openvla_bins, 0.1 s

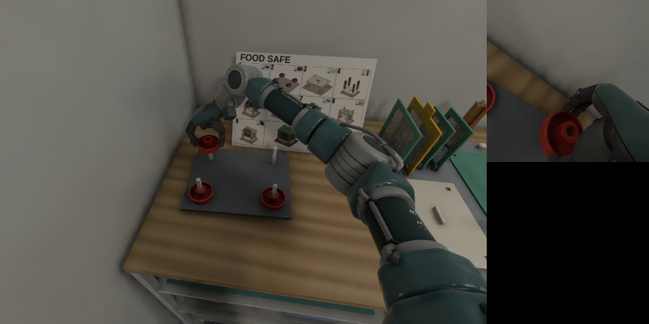R -104 -60 690, 0 69 73, -99 -10 9, 60, tips 16 10 124, 24 84 125, 7 85 126, -10 43 56, -22 42 51. Base. Head -7 47. Camera 555, 0 -68 -73

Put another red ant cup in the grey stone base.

128 131 131 128 128 128 121 128 128 128 128 128 128 128 128 128 128 128 128 128 128 128 128 128 128 128 128
